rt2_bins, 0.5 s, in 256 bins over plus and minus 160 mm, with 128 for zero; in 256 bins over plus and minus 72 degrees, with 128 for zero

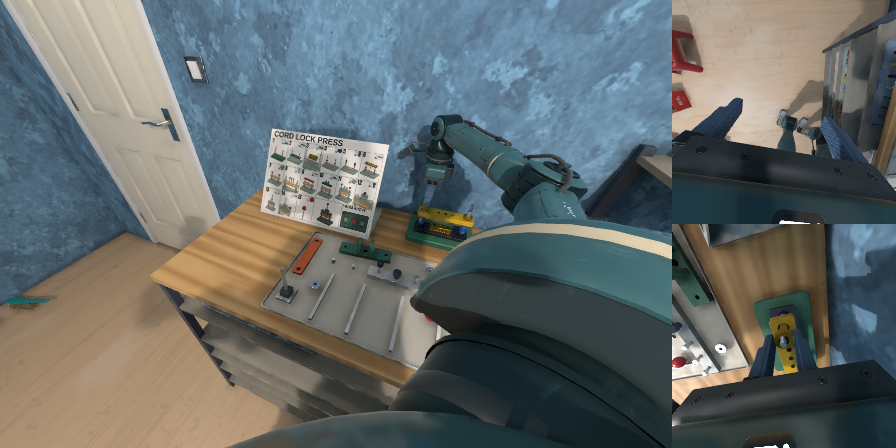R 378 -691 957, 0 0 -100, 44 -90 0, 25. L 365 301 1076, 17 3 -98, 17 -99 0, 110. Base. Head -42 38. Camera 93 -58 1356, 58 -53 -62, -67 -74 0

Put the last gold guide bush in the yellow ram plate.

0 128 129 110 128 128 128 255 128 128 128 128 128 128 1 128 128 128 128 128
